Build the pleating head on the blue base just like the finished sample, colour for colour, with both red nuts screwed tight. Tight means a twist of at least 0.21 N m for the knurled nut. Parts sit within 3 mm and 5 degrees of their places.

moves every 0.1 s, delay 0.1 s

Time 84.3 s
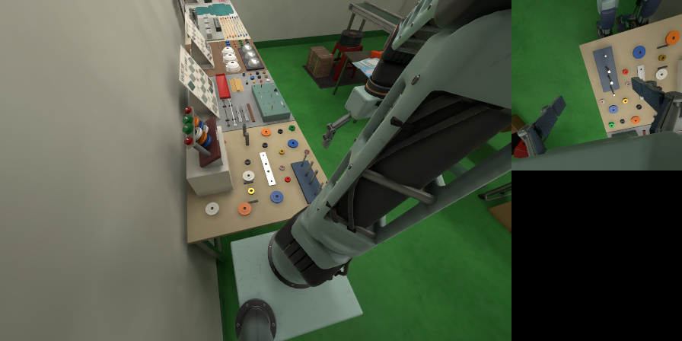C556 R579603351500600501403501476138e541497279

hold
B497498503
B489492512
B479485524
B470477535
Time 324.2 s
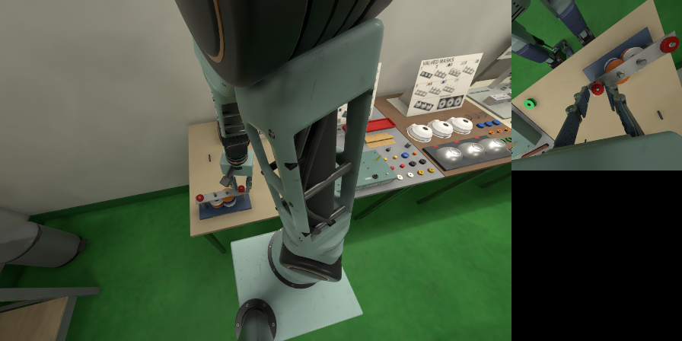C556 R490642329500600500400500498036e507500281

R500500500500449501500
R500500500500450500500
R500500500500449500500
R500500500499450500500
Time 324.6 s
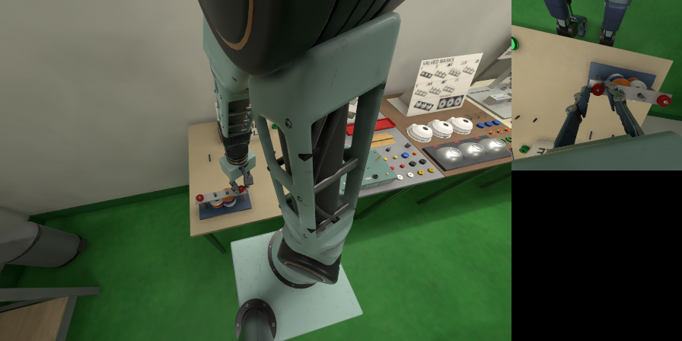C556 R490642329500600500430500429036e510500282

R500500500499449500500
R500500500500449501500
R500500500500450501500
R500500500500449500500
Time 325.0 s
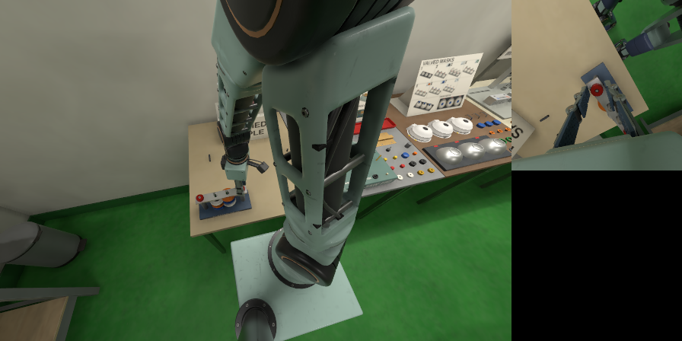C556 R490642329500600500501500400036e513500284

R499500500500449500500
R500499500500450501500
R501499500499450501500
R500500500499449500500e501501501
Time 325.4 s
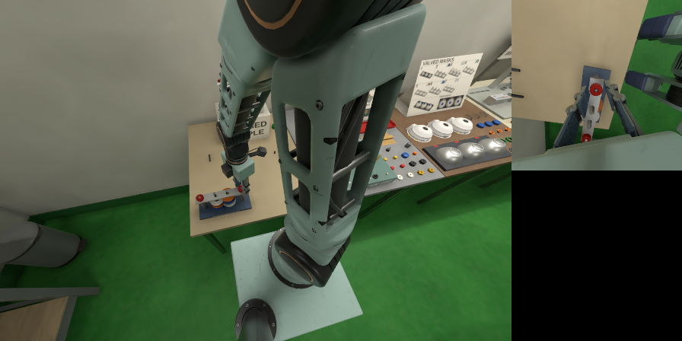C556 R490642329500600500563500423036e515499286

R500501500500449500500
R500500500500450500500
R500500500500450501500
R500500500500452501500
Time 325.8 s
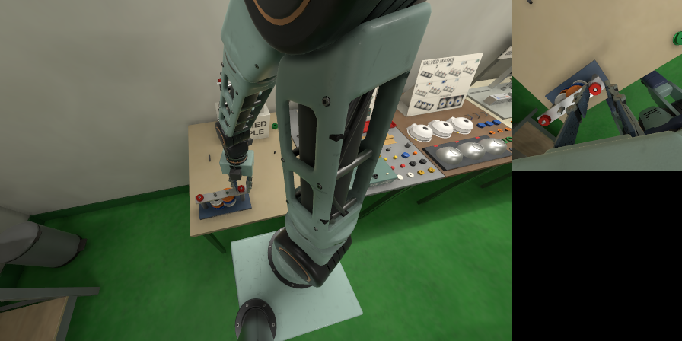C556 R490642329500600500600500500036e516499286

R500500500500465500500
R500500500500479500500
R500501500499485500500
R500500500500488500500
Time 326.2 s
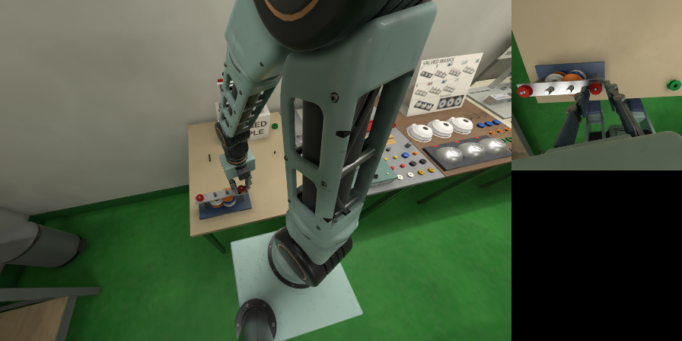C556 R490642329500600500589500546036e518499287

R501499501500493500500
hold
hold
R499501500500508500479
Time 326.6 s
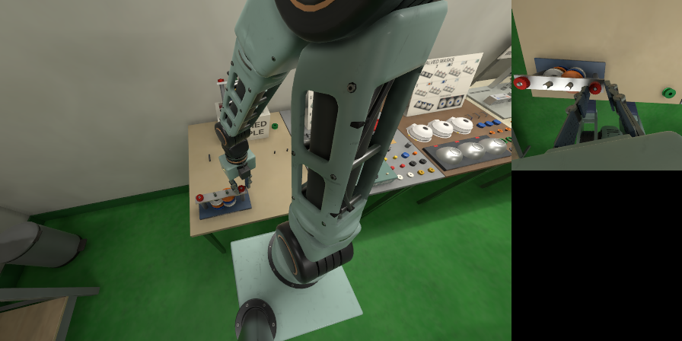C556 R490642329501600500584500554036e521499289

R500500500500519500500
R500500500500534500500
R501500501501547500500
R502500501501554499500
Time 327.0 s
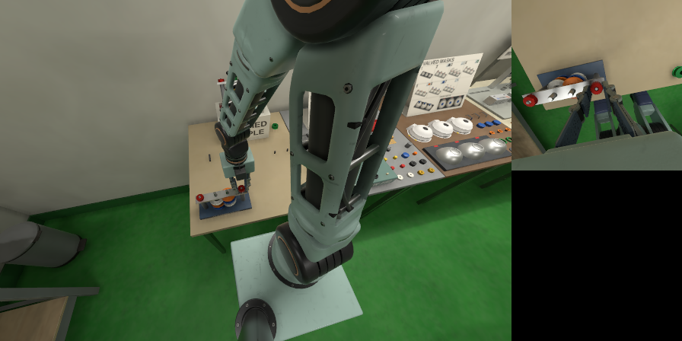C556 R490642329500600500598500518027e520499289

R502500501500554499500
R503500501500555499500
R503500501501555499500
R503500501500554498500
